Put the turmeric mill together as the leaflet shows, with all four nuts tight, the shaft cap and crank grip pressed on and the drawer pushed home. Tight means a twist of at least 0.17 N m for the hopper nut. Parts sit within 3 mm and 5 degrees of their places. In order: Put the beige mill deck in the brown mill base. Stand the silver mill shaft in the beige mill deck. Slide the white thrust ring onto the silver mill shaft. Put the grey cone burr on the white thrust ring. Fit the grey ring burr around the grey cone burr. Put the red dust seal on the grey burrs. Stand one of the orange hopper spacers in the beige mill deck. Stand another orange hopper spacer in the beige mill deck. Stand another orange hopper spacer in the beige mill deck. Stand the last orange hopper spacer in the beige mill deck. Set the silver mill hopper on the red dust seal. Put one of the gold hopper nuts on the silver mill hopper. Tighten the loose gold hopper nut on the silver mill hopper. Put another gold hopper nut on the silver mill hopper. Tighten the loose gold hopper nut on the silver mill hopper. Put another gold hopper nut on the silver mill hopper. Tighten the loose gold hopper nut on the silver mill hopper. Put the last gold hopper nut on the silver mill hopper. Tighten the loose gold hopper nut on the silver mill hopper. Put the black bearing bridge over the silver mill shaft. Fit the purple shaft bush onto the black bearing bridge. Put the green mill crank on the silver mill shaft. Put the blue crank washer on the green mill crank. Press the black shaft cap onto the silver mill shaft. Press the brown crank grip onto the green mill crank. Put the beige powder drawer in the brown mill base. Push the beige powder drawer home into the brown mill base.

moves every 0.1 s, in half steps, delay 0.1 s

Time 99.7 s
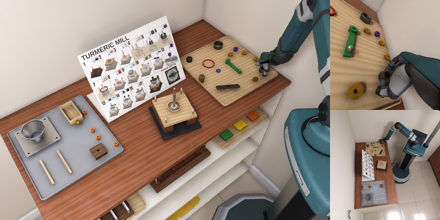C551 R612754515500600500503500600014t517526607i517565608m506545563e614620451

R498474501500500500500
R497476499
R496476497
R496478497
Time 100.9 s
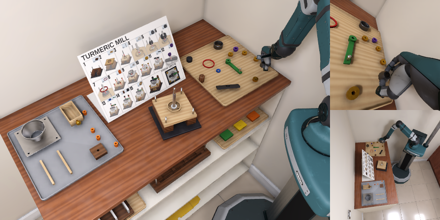C551 R610744514500600500502500600014t517526607i517565608m506545563e613612448

R487470491
R480460487500496500500
R475450486500494500500
R469440482500494500500
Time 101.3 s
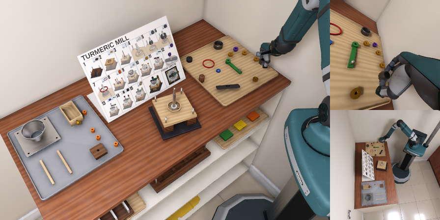C551 R606736512500600501499499600014t517526607i517565608m506545563e611605444

R463434480498492501500
R455438473498490501500
R446444467500488500500
R434456461500486500500
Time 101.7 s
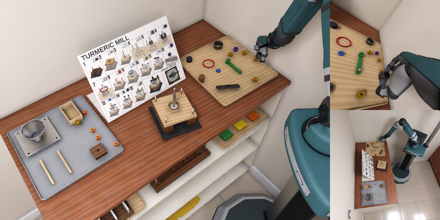C551 R597723506500600501492499600014t517526607i517565608m506545563e606593435

R428468458498484501500
R422478456498484501500
R422484456498482501500
R421486452500482500500
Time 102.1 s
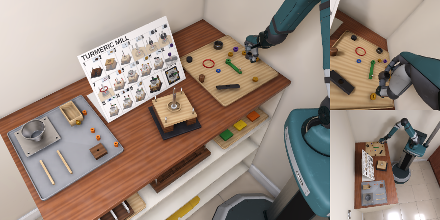C551 R582718497500600500480500598014t517526607i517565608m506545563e600588428

R422488450500482500500
R422486451500482500500
R422486451500480500500
R422486451500480500500
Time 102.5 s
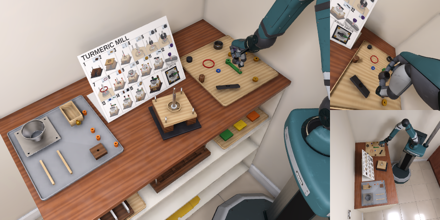C551 R567715487500600500466500594014t517526607i517565608m506545563e593584422

R421486452498480501500
R421486452498480501500
R422488451498480501500
R422488450500480500500
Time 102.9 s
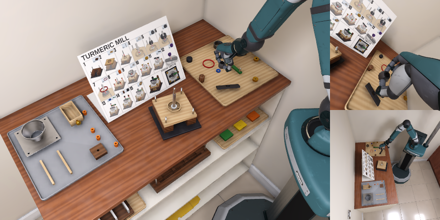C551 R551712477500600500453500588014t517526607i517565608m506545563e587582417

R422486450501480502500
R423486449500480500500
R423486449498480501500
R422486450500480500500
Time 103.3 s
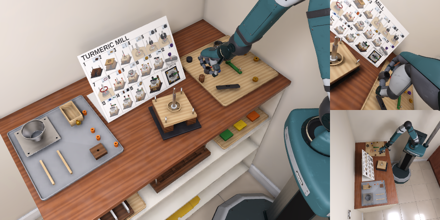C551 R535709467500600500440500580014t517526607i517565608m506545563e582580411

R422488451500480500500
R425490452500480500500
R430494454500482500500
R438500459499486503500
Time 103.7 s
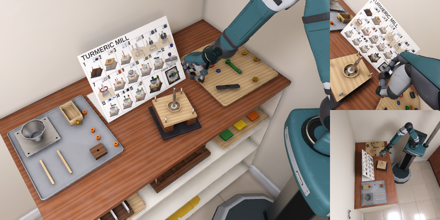C551 R520708457500600500429500570014t517526607i517565608m506545563e577580406

R444504463499488503500
R453506468500488500500
R462506472500490500500
R469504478500492500500
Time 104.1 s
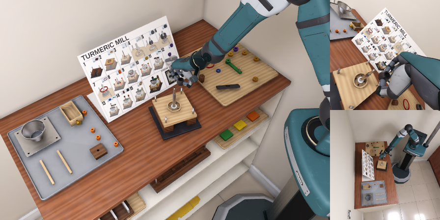C551 R510709451500600500423500564014t517526607i517565608m506545563e572582405

R475504481500494500500
R482504487
R488502493500498500500
R494500496
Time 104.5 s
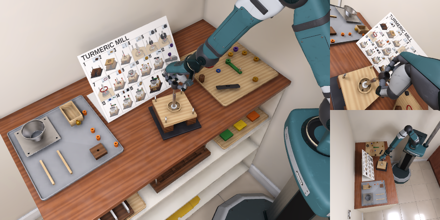C551 R506709448500600500421500561014t517526607i517565608m506545563e570583404

R498500496
hold
hold
hold
R500500500499502503500
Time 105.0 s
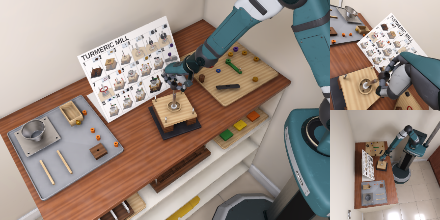C551 R506710448500600500421500561014t517526607i517565608m506545563e569583404

R500502500497504504500
R500504500496506502500
R501506502495508503500
R501506502497506504500
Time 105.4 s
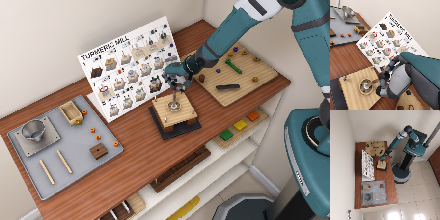C551 R506711448498600497424500565014t517526607i517565608m506545563e569584404

R500506500499504503500
R500506500
R500510500
R500512500
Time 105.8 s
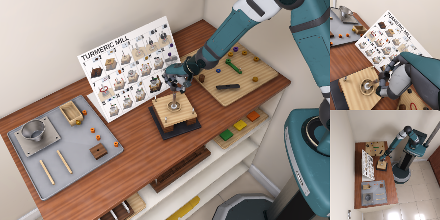C551 R506712448497600497425500566014t517526607i517565608m506545563e568585405

R500512500
R500510500
R500510500
R500510500
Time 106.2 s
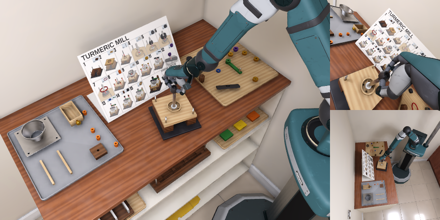C551 R506715448497600497425500566014t517526607i517565608m506545563e567586406

R500510500
R500510500
R500512500
R500510500
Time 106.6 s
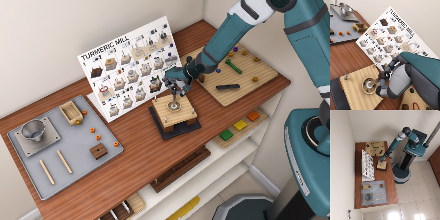C551 R506717448497600497425500566014t517526607i517565608m506545563e565588407

R500508500
R500506500
R500504500
R500504500
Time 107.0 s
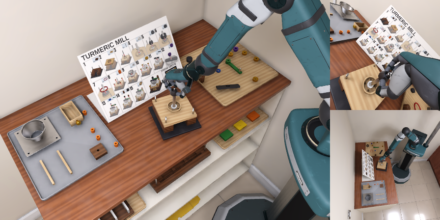C551 R506719448497600497425500566014t517526607i517565608m506545563e565589408

hold
R500502500
R499502498
R499504498
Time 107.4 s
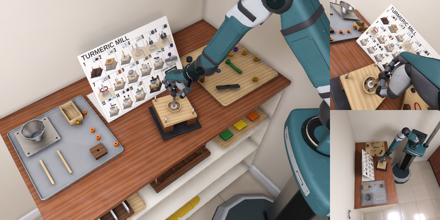C551 R506719448497600497425500566014t517526607i517565608m506545563e564589408

R500504500
R500504500
R500504500
R500506500
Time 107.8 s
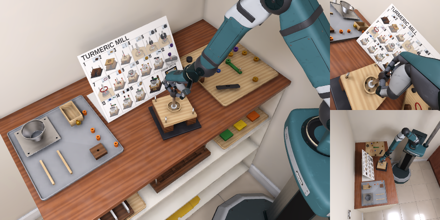C551 R506720448497600497425500566014t517526607i517565608m506545563e564590408

R500506500
R500508500
R500508500
R500508500
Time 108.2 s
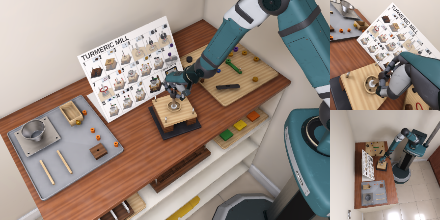C551 R506722448497600497425500566014t517526607i517565608m506545563e563591409

R500508500
R502508499
R502510499
R500510500
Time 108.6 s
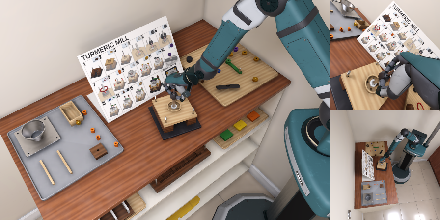C551 R506724448497600497425500566014t517526607i517565608m506545563e562592410

R498508501
R500506500
hold
hold
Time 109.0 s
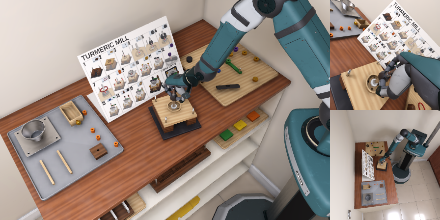C551 R506726448497600497425500566014t517526607i517565608m506545563e561593411

hold
R500500500
R500504500
R502506499
R502506499
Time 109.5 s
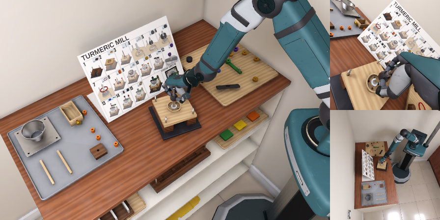C551 R506726448497600497425500566014t517526607i517565608m506545563e561594411

R502506499
R500506500
hold
hold
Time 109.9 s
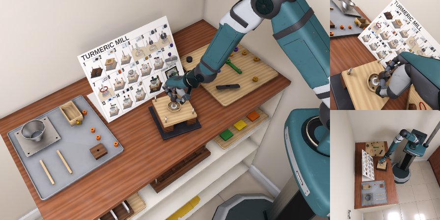C551 R506727448497600497425500566014t517526607i517565608m506545563e560595411

hold
Rt501503499i501496499
Rt501500500i500499500
Rt500498500i500502500
Rt499495500i499505500
